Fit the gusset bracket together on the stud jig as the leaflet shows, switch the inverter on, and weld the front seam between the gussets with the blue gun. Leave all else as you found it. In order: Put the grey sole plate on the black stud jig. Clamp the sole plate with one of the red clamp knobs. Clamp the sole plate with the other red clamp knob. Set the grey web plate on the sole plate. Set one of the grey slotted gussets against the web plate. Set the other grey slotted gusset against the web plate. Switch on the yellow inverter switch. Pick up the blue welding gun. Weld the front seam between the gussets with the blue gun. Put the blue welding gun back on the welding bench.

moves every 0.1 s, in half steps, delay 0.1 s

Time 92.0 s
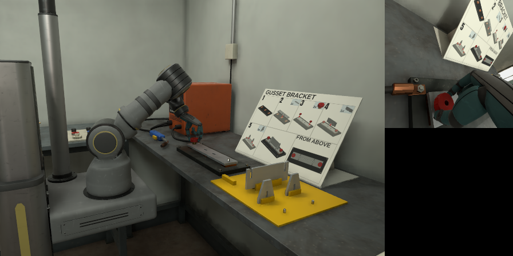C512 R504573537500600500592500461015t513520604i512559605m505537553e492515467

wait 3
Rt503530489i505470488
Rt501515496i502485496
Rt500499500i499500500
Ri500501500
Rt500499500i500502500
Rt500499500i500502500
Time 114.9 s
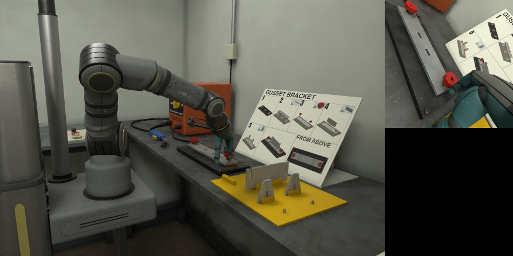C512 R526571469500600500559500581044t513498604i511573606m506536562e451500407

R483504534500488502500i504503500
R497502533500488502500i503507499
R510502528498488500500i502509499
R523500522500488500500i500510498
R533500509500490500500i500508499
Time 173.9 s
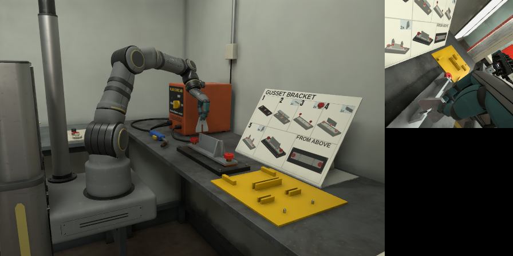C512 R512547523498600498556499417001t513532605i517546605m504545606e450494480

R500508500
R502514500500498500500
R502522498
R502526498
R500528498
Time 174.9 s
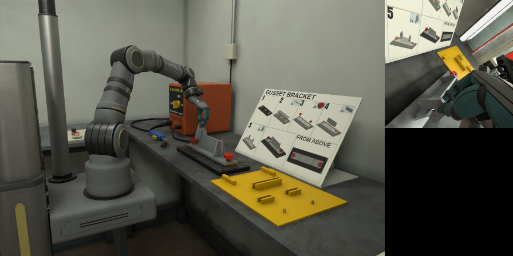C512 R511554523498600497559499419001t513532605i517546605m504545606e449495481

hold
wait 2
R503502497498500500500
R503504495
R503508495
R502510498
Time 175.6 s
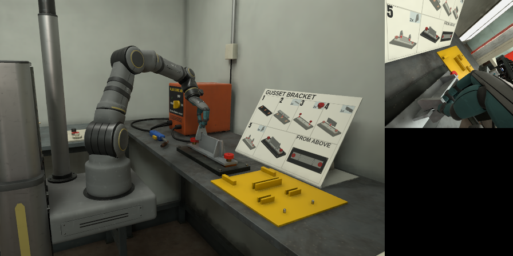C512 R512555523498600496559498419001t513532605i517546605m504545606e450495481

R502514498
R502516500
R502518498
R500518498
R500518498
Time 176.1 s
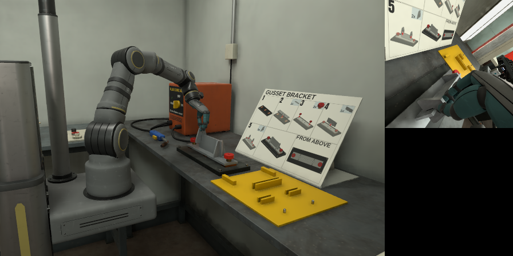C512 R512558523498600496559498419001t513532605i517546605m504545606e450495482

R500514500
R502508500
R502504500
hold
hold
R502500500
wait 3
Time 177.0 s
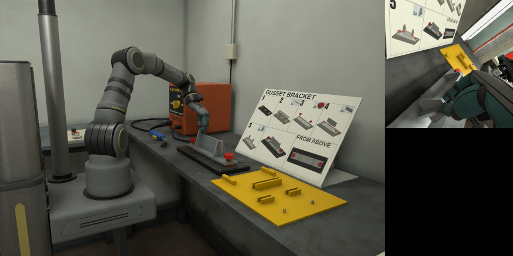C512 R512560523498600497559498419000t513532605i517546605m504545606e450495482

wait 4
Rt499513496i500492497m500495498
Rt500504499i500497499m500498499
Rt500499500i500501500m500501500
Rt500499500i500501500
Rt500498500i500501500m500502500
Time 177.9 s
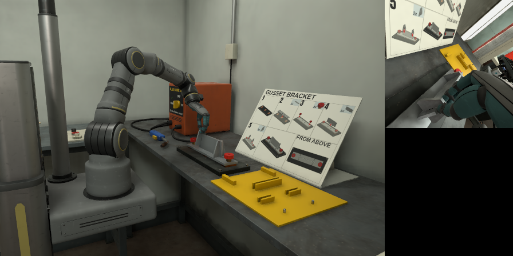C512 R512560523498600497559498419004t513531605i517548605m504546607e450495482

Rt500497500i500502500
Rt500493499i500505499m500507499
Rt500487500i500510500m500511499
Rt500487499i501508500
Rt500492500
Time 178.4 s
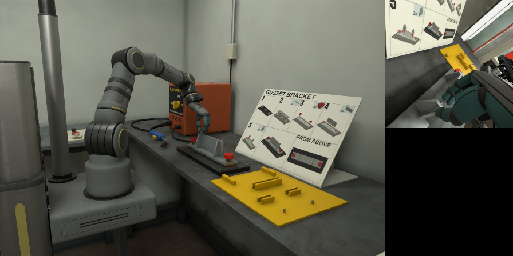C512 R512560523498600497559498419023t513520604i517556605m504556606e450495482

Rt500499500
Rt500503501
hold
Rt500502500m500499500
hold
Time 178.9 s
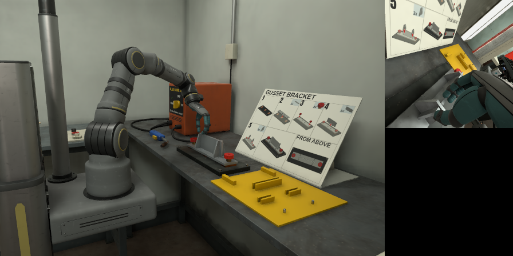C512 R512560523498600497559498419024t513521605i518558605m504557606e450495482

hold
R501474496
R496450493502498500500
R481428486504488499500
R465426479504478499500
R456434477506472499500
R458448476504474499500
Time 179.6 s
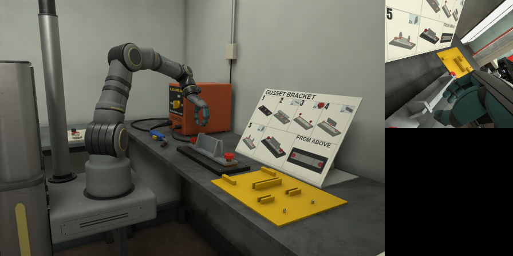C512 R508549521499600498565499424024t513521604i518558605m504557606e446490473

R470468484504482499500
hold
hold
hold
hold
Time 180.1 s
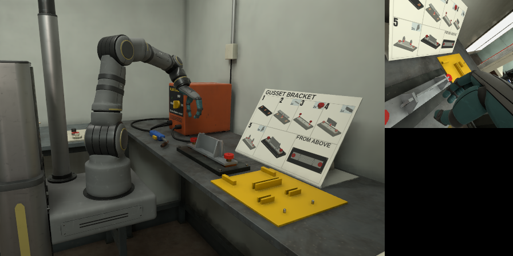C512 R503544519499600500572501431024t513521604i518558605m504557606e445488466

B499503500
B497511500
B495524500
B492537500
B489549500
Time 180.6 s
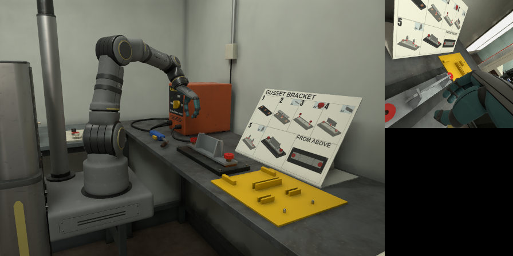C512 R498544524499600501572501430024t513521604i518558605m504557606e439488472

B487557499
B486564499
B485567499
B485569500
B485566500
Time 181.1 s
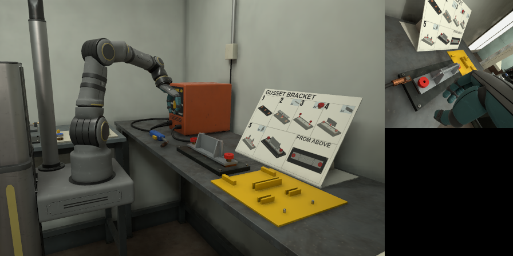C512 R477544549499600500572501430024t513521604i518558605m504557606e419488496

B487561500
B488553499
B491543499
B493531500
B496517500
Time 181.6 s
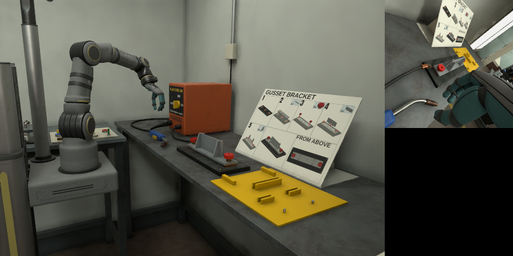C512 R461544567500600500572500430024t513521604i518558605m504557606e404488513

hold
hold
hold
hold
hold
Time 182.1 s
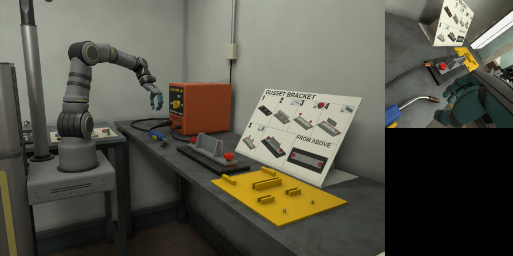C512 R460544569499600500572501430024t513521604i518558605m504557606e401488517

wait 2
R500500500503490505500t500495500i500505500m500505500
R498502502506478511500
R497502503512466516500
R495504505514456517500
R493504506516444519500
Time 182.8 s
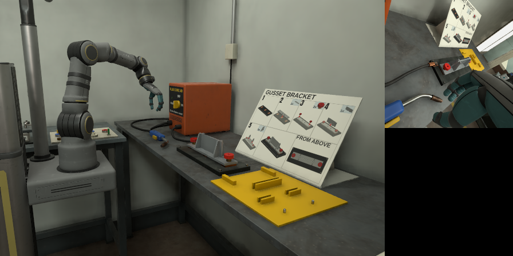C512 R459544569493600504580508440033t513516604i518562605m504562606e401486512

R492506510520432516500
R492506512521424514500
R493506514522420507500
R493506516520418500500
R494504518519416494500
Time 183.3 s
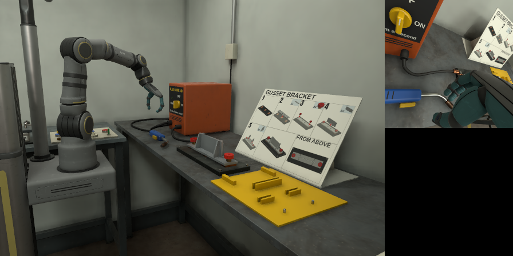C512 R457546572479597510597522488034t513516604i518563605m504562606e400485500

R496504519519418486500
R496504521518418478500
R497504523516422470500
R497502523514424462500
R497502525513428456500e509506459
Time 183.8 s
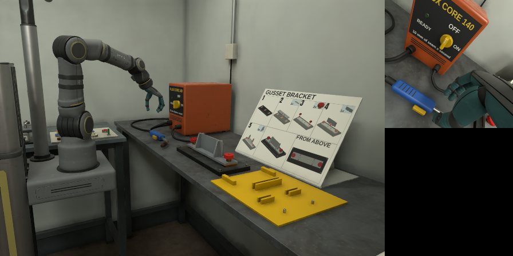C512 R456547576485598511590509542034t513516604i518563605m504562606e399485492

R499502525512430450500
R500502527508434445500
R502502528505440439500
R504502530502446434500
R506502529500452433500
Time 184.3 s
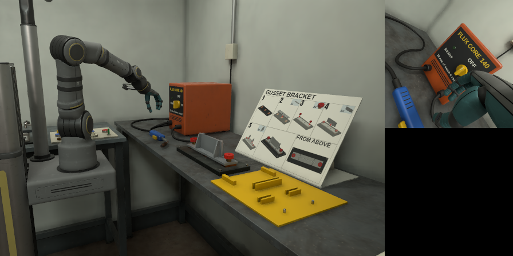C512 R456547582518597518552475582034t513516604i518563605m504562606e400486485

R506502525499460441500
R505502521498470453500
R506504519498478462500
R508504519496482464500
R511504522494480452500e471500547
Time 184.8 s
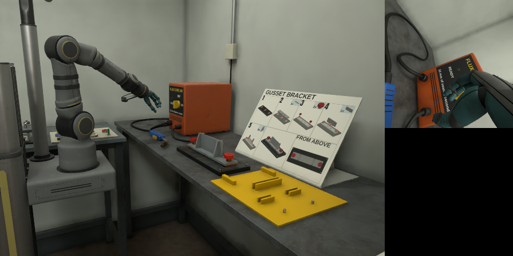C512 R458547588548584525517463591034t513516604i518563605m504562606e390485494

R514504528491476439500
R519504533490476424500
R524506536486478419500
R527506539484482418500
R529504539482488418500
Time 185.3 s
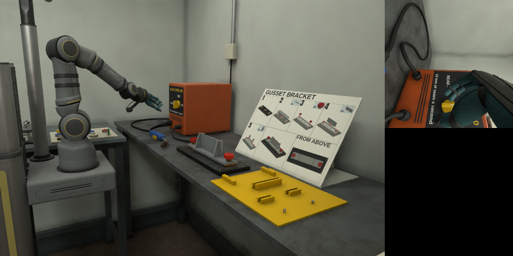C512 R462547595577556530485469594034t513516604i518563605m504562606e392485504

R529500537483494422500
R526500535485498430500
R523500530487500441500
R520502524487502452500
R516500517490504463500
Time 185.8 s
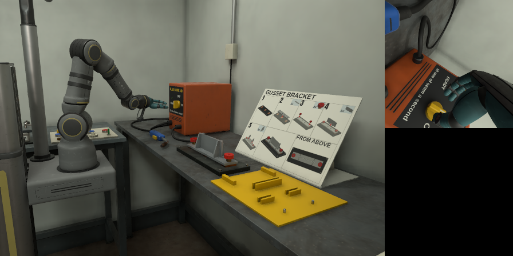C512 R468546602594515529472492595034t513516604i518563605m504562606e411487508

R511502514492504473500
R508500508496502482500
hold
hold
hold
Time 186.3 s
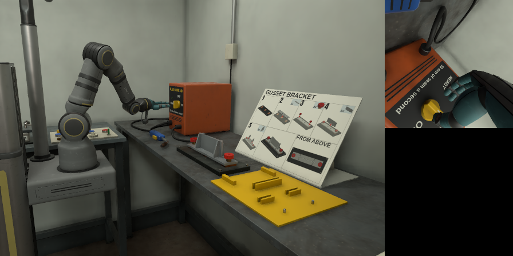C512 R470546604596500527473500596034t513516604i518563605m504562606e417489511

R521498502500496500500
R540496506500494500500
R552498511
R544498513
R529500510
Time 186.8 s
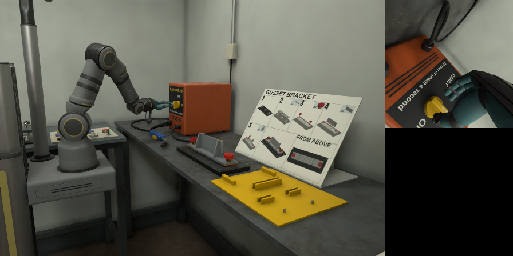C512 R476545606595500530470500595034t513516604i518563605m504562606e421491511

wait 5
R500500500
hold
hold
hold
Rt500503500i500498500m500497500
Rt500505500i500495500m500494500
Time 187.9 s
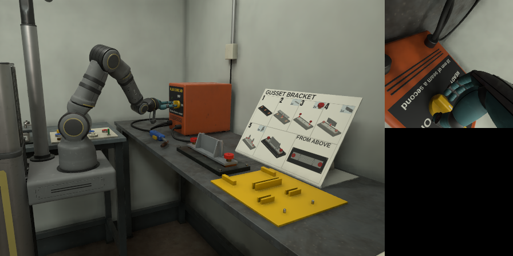C512 R478546607595500530470500595033t513517604i518562605m504562606e422491511

Rt500505500
Rt500505500i500495500m500494500
Rt500504500i500495500m500494500
Rt500504500i500495500m500494500
Rt500504500i500495500m500494500
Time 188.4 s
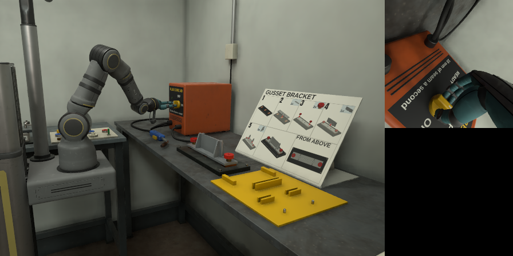C512 R478546607595500530470500595017t513523604i518554605m504552606e422491511

Rt499504500i500495500m500498499
R502498500t499504500i500495500m500500499
Rt500505500m500500499
Rt500505500i500500499
Rt500505500
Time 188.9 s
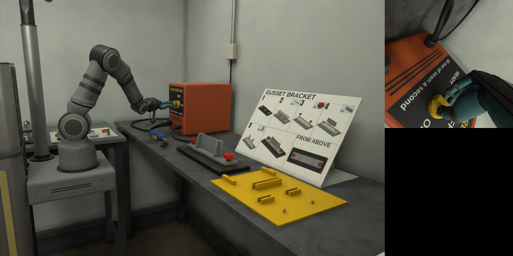C512 R478546607595500530470501595010t513529605i518550606m504552605e422491511

Rt501508497i500492498m500497499
Rt502516494i499486496m500494498
Rt503522489i499481493m500491496
hold
Rt502523490
hold
